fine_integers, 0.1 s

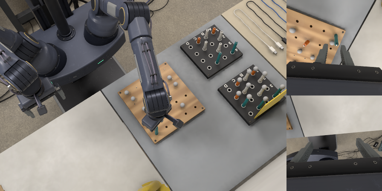R 385 -226 1059, 0 0 -100, 0 -100 0, 110. L 622 71 929, -1 0 -100, 27 -96 0, 32. Base. Camera 939 -141 2063, -36 19 -92, 56 83 -5
38485,-22601,105922,-31410,3,27,11000,62230,7058,92863,-31091,-4257,79,3172,0,0,0

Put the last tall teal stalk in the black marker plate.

38478,-22587,105930,-31412,1,17,11000,62668,6472,92487,-31150,-4213,12,3172,2,-2,0
